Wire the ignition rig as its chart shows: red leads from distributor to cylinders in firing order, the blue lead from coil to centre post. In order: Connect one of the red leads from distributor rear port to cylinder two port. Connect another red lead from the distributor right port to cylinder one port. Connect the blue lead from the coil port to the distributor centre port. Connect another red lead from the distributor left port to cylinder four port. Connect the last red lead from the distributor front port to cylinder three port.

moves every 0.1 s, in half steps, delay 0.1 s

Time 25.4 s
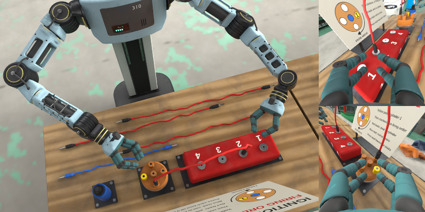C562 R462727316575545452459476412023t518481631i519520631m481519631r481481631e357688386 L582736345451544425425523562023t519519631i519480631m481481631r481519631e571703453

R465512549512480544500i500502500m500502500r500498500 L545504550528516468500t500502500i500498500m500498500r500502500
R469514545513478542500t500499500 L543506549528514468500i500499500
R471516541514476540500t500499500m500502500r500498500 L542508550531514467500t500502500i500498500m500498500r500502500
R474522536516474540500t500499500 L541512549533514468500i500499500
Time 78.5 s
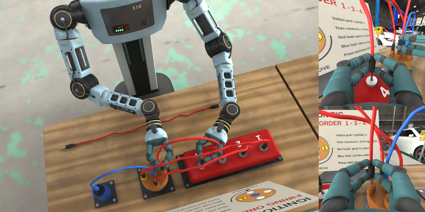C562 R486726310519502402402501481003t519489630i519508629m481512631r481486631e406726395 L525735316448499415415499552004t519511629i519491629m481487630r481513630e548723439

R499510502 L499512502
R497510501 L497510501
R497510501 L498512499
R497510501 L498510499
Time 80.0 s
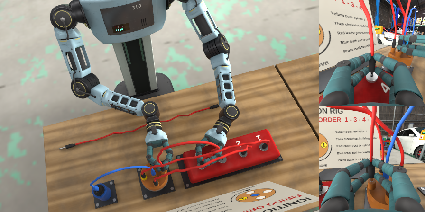C562 R486730310519502402402501481003t519489630i519508629m481512631r481486631e407727396 L525738316448500415415499552004t519511629i519491629m481487630r481513630e546723438

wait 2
Rt500505498i500492497m500487495r500514495 Lt500495498i500507497m500512495r500487495
Rt500499500i500501500m500497498r500504498 Lt500501500i500499500m500503498r500496498
Rt500494501i500508502m500505500r500497500 Lt500506501i500492502m500496500r500503500
Rt500493501i500510502m500506500r500496500 Lt500507502i500491503m500495501r500504501
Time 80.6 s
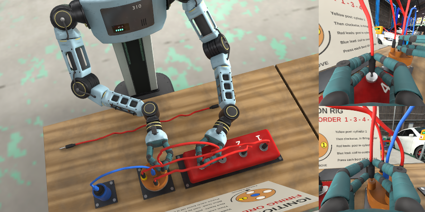C562 R486730310519502402402501481007t519487630i519510629m481514631r481485631e407727396 L525738316448500415415499552008t519513629i519489629m481486630r481515630e546724438

Ri500510502m500506500r500496500 Li500491502m500495501r500504501
Rt500498501i500505501m500503501 L499496502i500495501
R500484500497500501500r500499500 L497486501i500499500m500499500
R500472496496500502500 L495478497
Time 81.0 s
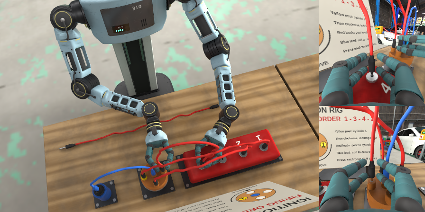C562 R486730310519502402402501481020t519482631i519518631m481519631r481482631e407727396 L525739316448500415415499552021t519518631i519481631m481482631r481518631e546724438

R501472494 L495480497
Rm500499500
R500492500
R499496502t500505500i500495500m500494500r500504500 L496496502t500495500i500505500m500505500r500495500
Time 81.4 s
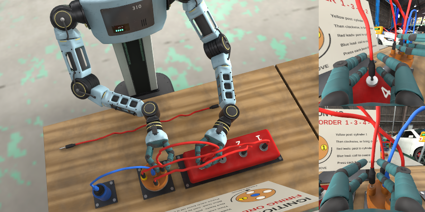C562 R487726308519501402402500481020t519482631i519518631m481518631r481482631e407726395 L524736315448500415415499552020t519518631i519482631m481482631r481518631e547723438

L496496502
Rt500505500i500495500m500494500r500504500 Lt500495500i500505500m500505500r500495500
Rt500505500i500495500m500499499r500504500 Lt500495500i500505500m500501500r500494500
Rt500505500i500495500m500500499r500502500 Lt500495500i500505500m500499500r500499500
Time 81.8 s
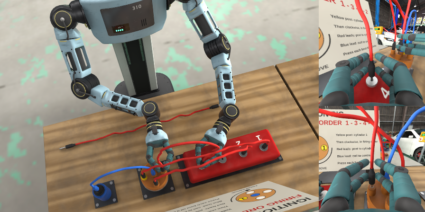C562 R487726309519501402402500481010t519487631i519514631m481514632r481485631e407726395 L524736315448500415415499552011t519513631i519487631m481485631r481514631e547723438

Rt500505500i500495500r500499500 Lt500495500i500505500
Rt500506500i500495500r500499500 Lt500495500i500505500
Rt500506500i500494500 Lt500494499i500506499
Rt500507499i500493499 Lt500493499i500507499
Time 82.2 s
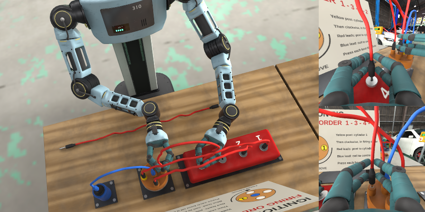C562 R487726309519501402402500481004t519491632i519511632m481515631r481485631e407726395 L524736315448500415415499552004t519509632i519489632m481484631r481514632e547723438

R498504503t500507497i500490496m500493498r500507498 L499504502t500497499i500504498m500502499r500497499
R498512503t500517491i500475487m500477490r500523490 L499512502t500489494i500517492m500516494r500483493
R499520502t500526484i500463475m500465480r500534480 L499522502t500479488i500531482m500530485r500470484
R500528500t500529481i500460470m500462475r500537475 L499530502t500473482i500540471m500538475r500462474
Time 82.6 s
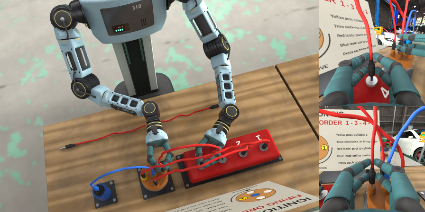C562 R487727309519500402402500481002t518492632i519510632m481514631r481488631e407726395 L524737315448499415415499552002t519508632i519490632m481486631r481512631e546723437

R500532500i500460471r500536476 L497532501t500473483i500539472m500537476
R497536501t500528482 L499536502
R498536499 L500536500
R498532499i500461471 L500532500
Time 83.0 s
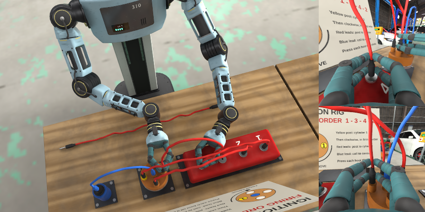C562 R487730309519499402402500481001t518493632i519510632m481514631r481489630e408726396 L524741315448498415415500552001t519507631i519490632m481487631r481511631e543724436

R497526501
R497524501
R496512500 L500508500
R496498500 L500494500
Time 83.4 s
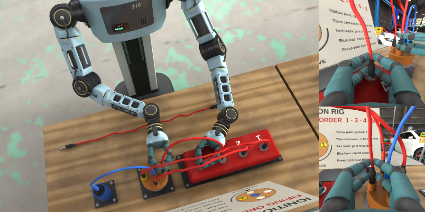C562 R487731309519499402402500481001t518493632i519510632m481514631r481489631e409726396 L524741315448498415415500552001t519507631i519490632m481487631r481511631e542724435

R496494500 L500492500
hold
hold
hold
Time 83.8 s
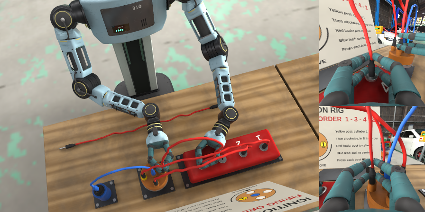C562 R487730309519501402402500481001t518493632i519510632m481513631r481489631e408727396 L524741315448500415415499552001t519507631i519490632m481487631r481512631e544724437

Rr500535476
Rt500521487i500469479m500470482r500528483 Lt500481488i500531480m500529483r500470482
Rt500505495i500488493m500487494r500511495 Lt500496496i500511493m500512494r500488494
Rt500492499i500505499m500502500r500496500 Lt500509500i500495499m500497500r500504500
Rt500490499i500509499m500505500r500494500 Lt500510500i500491500m500495500r500506500
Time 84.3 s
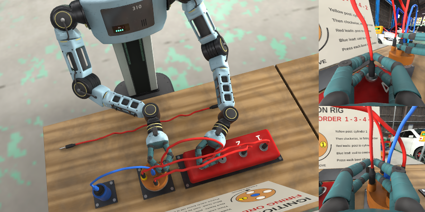C562 R487730309519501402402500481002t518491631i519510631m481514631r481487631e408727396 L524741315448500415415499552002t519509630i519491631m481487631r481513631e544724437

Rt500489500i500510500r500494500 L498494503500500500500t500511501i500490501m500494501r500506500
Rt500494500m500505500r500495500 L498498503t500506501r500505500
Rt500499500i500502500m500502500r500498500 Lt500501500i500497500m500498500r500502500
R498498503r500500501 L499500502i500499500
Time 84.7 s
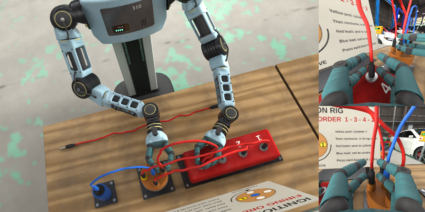C562 R486730309519501402402500481022t518481631i519519631m481518631r481481631e407727396 L524740315448500415415499552022t519519631i519481631m481481631r481519631e544724437

R490496513503494506500r500501500 L504496509504502493500i500501500m500501500r500499500
R481494528509484512500e447502495 L508492518509506489500
R467492536511474513500t500500501m500500501 L512490528513508482500
R457492538511466509500m500499500 L511490532514510480500
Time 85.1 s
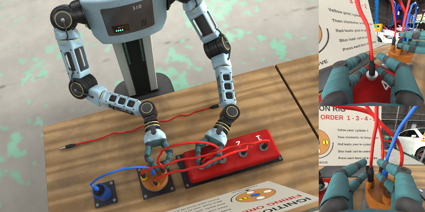C562 R485729311524505403403497476020t518482630i519518631m481519631r481481631e404727396 L525740317446504416416501554020t519518631i519482631m481482631r481518631e547723438

R446494533510460503500m500499500 L511490532513510478500
R439494529506456497500 L511492529513510478500
R438498526504456493500 L509492528513510478500
R441500521500458493500t500499499i500501500m500501500 L509492528512512479500e543456506
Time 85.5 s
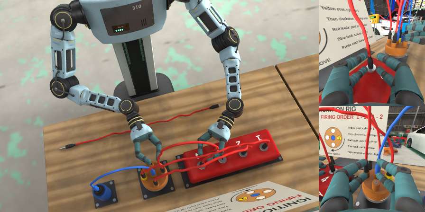C562 R477729317545510411411497454020t518482631i519518631m481518631r481482631e385726396 L527739322443518420419507559020t519518631i519482631m481482631r481518631e556718442

R443502518497460494500 L510494531514512480500e540456507
R447502515496460495500t500498500m500502500r500499500 L511494529515512479500
R448504514495462497500 L511494529513512478500
R449504512494464499500i500502500m500502500r500498500 L508494530513512478500t500501500i500499500m500499500r500501500
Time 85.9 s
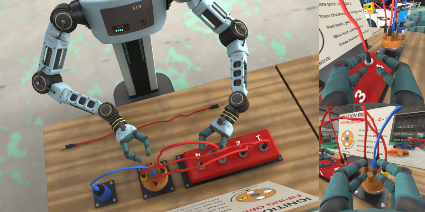C562 R468729320565507424424499435022t518481631i519519631m481519631r481481631e367721399 L529738327441531425424512564020t519518631i519482631m481482631r481518631e563711444

R450506510494466503500t500499500 L510494531513510478500
R452506511493468508500t500499500m500502500r500498500 L510494531513510478500i500498500m500498500
R449506512491466511500t500499500m500501500 L510496531513510478500t500501500r500501500
R446508513491466516500t500498500i500502500m500502500r500498500 L509496533513512478500t500502500i500498500m500498500r500502500
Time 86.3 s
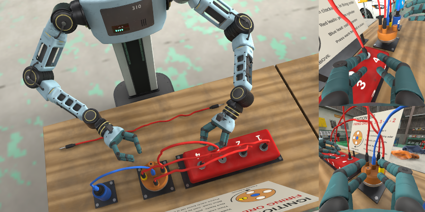C562 R459730322580507440441494420025t518479631i519521631m481521631r481479631e357717404 L531738333442546433431517570022t519519631i519481631m481481631r481519631e568703446

R442508512491466520500m500501500 L509498533513512478500
R440508511491466527500t500498500m500502500r500498500 L508498535513512478500m500498500r500502500
R440506511491468532500 L509500536513510478500t500501500i500499500
R440508511490470536500i500501500 L510502538513510478500t500501500i500498500m500498500r500502500
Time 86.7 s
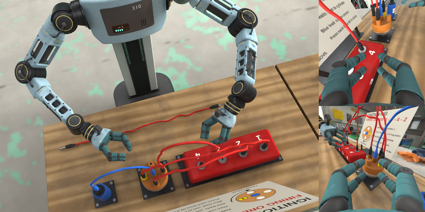C562 R450732324589516457460482410029t518477631i519522631m481523631r481477631e351711405 L533738338445558440438520576026t519521631i519479631m481479631r481521631e571698447

R440508511491474539500 L512504539515510479500t500501500r500501500
R440508511493476540500 L511502541515510479500t500502500i500498500r500502500
R442508512495480544500 L510504543515508479500m500499500
R444508513497482545500 L508502546515508479500
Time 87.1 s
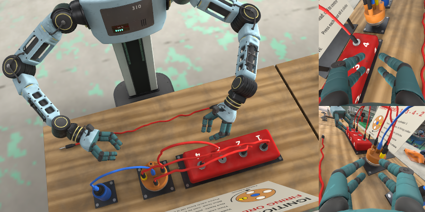C562 R441733326589532468477471407030t518477631i519523631m481523631r481477631e346703404 L534739344450568447444521580029t519522631i519477631m481478631r481523631e573695449

R446508513499486546500 L510506550517508480500
R448508514499488546500 L510506550517508480500
R448510514501490547500 L512508551518508478500
R448510514502492548500 L511512553518506478500
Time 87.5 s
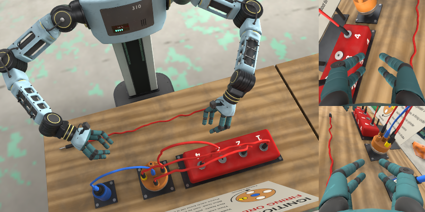C562 R432736328580554474493466406030t518477631i519523631m481523631r481477631e342694403 L536740353457579456451520585030t519523631i519477631m481477631r481523631e575692452

R446512513502496548500 L513512556519506479500
R445512514504498549500 L512514558518506481500
R445512514505498547500 L513516561518506481500
R444512516507500548500 L513520561518506481500e506484513
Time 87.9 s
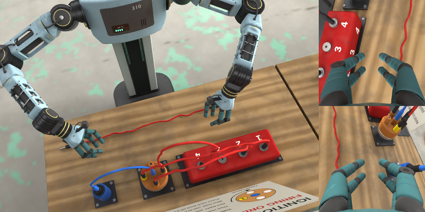C562 R422738331562575477505467406030t518477631i519523631m481523631r481477631e341689404 L539743362466588466456517588030t519523631i519477631m481477631r481523631e576690454

R443516515509500547500 L514522559520506482500
R442518517511502548500 L513524556520506482500
R439522518512500547500 L512526555519506479500
R437522521515500546500 L511524553519506479500
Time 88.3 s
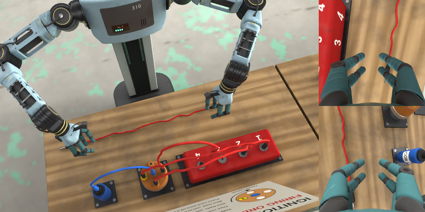C562 R412742333539590481513475404030t518477631i519523631m481523631r481477631e341687403 L541747372475594477461512591030t519523631i519477631m481477631r481523631e577687457

R431526522516498544500 L508524549519508479500
R428528525519496543500 L508524546518508481500
R425536526520490542500 L506524541517508480500
R425542526519484539500 L505524535517508480500
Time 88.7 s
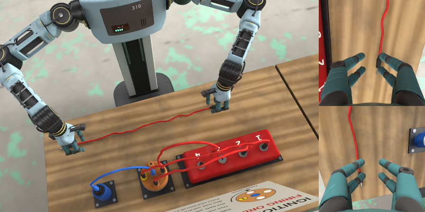C562 R399747337515598491519488403030t518477631i519523631m481523631r481477631e342687402 L543751381486598488466507594030t519523631i519477631m481477631r481523631e578687458

R430546524514486527500 L503522527517508480500
R438546524510492515500 L501520519516508481500
R458532517 L502514513511506485500
R480516511 L500506507
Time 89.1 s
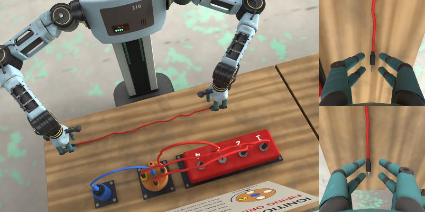C562 R387755341501600499526499403030t518477631i519523631m481523631r481477631e341687402 L544755385498600498471502596030t519523631i519477631m481477631r481523631e577688456

R494504506
hold
R501500503
hold
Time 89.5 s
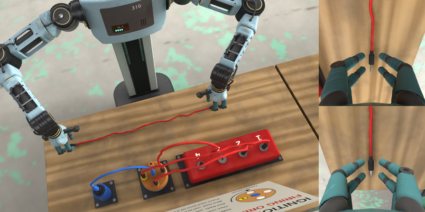C562 R386756341500600499526499404030t518477631i519523631m481523631r481477631e341687403 L544756386500600499472501596030t519523631i519477631m481477631r481523631e576689455

hold
hold
R502500504 L501500503
R503500502
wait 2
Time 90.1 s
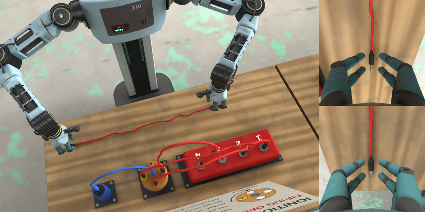C562 R386756341500600499526499404030t518477631i519523631m481523631r481477631e341687403 L544756386500600499472501596030t519523631i519477631m481477631r481523631e576689455

hold
R500510504 L501512503
R500520507t500501500m500499500r500501500 L502524501502502501500i500502500m500502500r500498500
R500528507t500505499i500494499m500493499r500506499 L502534501t500496499i500507498m500507498r500493498
R501528505t500505500i500496500m500495500r500505500 L500536500t500495500i500504500m500504500r500495500
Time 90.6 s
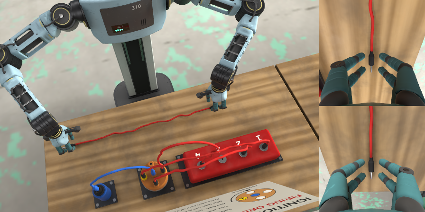C562 R386758342500600500526500404030t518477631i519523631m481523631r481477631e341687403 L544757386500600499472500596030t519523631i519477631m481477631r481523631e576689454

R501526503t500501500i500499500m500499500r500501500 L499534502500502500500t500497499i500505498m500505498r500495498
R501524503499500502500t500503499i500496499m500495499r500505499 L499530502t500497501i500502501m500502501r500498501
R501518503t500502500i500497500m500498500r500502500 L501520503t500499499i500504499m500504499r500497499
R501510503t500504499i500495499m500494498r500505498 Lt500495499i500509498m500509498r500491498
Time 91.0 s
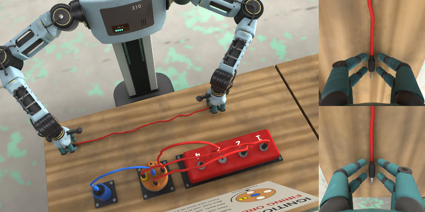C562 R386763342500600500526500404023t518481631i519520630m481519631r481481631e341689403 L545763386499600500473500596021t519519630i519482630m481483630r481518630e575692453

R501506503t500507498i500490497m500489496r500511496 L501512503t500490496i500516494m500516494r500484494
Rt500511496i500484494m500483493r500516494 Lt500490497i500516494m500516494r500484494
Lt500492497m500515494
Rt500507498m500486495r500514495 Lt500504502i500496502m500499501r500501501
